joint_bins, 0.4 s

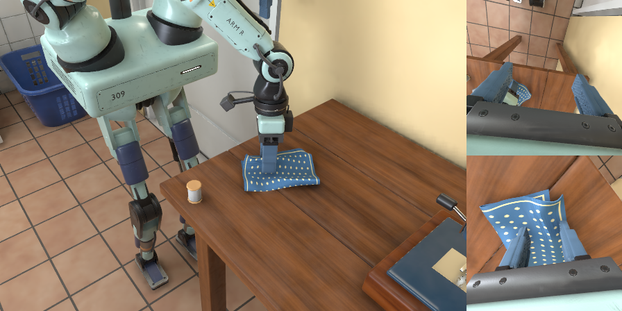R joints -22 61 7 87 -48 45 11, 424 58 17, 8 -6 -100, -79 61 -10, 47. L joints -21 -10 -3 137 -25 57 31, 215 168 243, 0 0 -100, 0 100 0, 94. Torso joints 336. Camera 906 -421 591, -60 48 -64, 62 78 0

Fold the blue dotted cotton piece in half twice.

74 136 86 145 89 126 198 127 128 128 128 128 128 128 128 255 128
